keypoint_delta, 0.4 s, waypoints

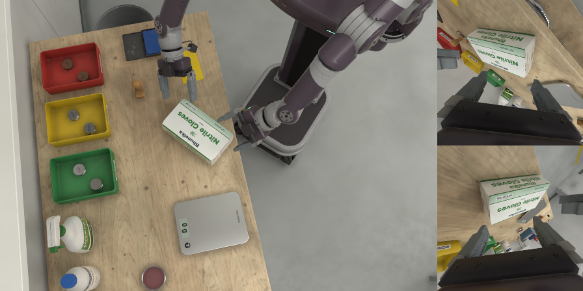R -124 1158 503, 11 70 -71, 87 -41 -27, 94. L 36 1159 378, -71 70 -8, 49 41 -77, 94. Camera 2199, 0 96 28, 100 0 0

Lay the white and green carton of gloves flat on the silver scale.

R494524499500489484500485491 L488524502484488497494486502
